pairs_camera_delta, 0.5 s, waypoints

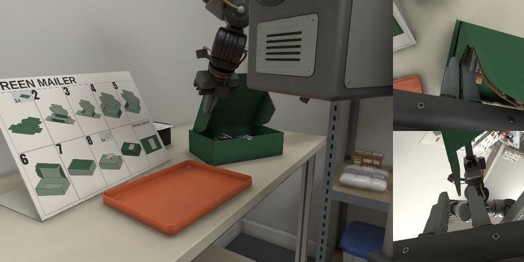R 267 -166 978, -91 11 -40, 35 72 -60, 26. L 33 -66 899, -22 69 69, 90 -13 42, 2. Base. Camera 308, -1 -97 -23

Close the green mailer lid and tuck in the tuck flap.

R: position x=-21 y=+2 z=-9 rotation rx=-0.2 ry=+0.5 rz=+0.3 grip=-4 | L: position x=+0 y=+1 z=+0 rotation rx=+0.0 ry=+0.0 rz=-0.2 grip=-2 | base forward=+0 left=+0 turn_left=+0.0
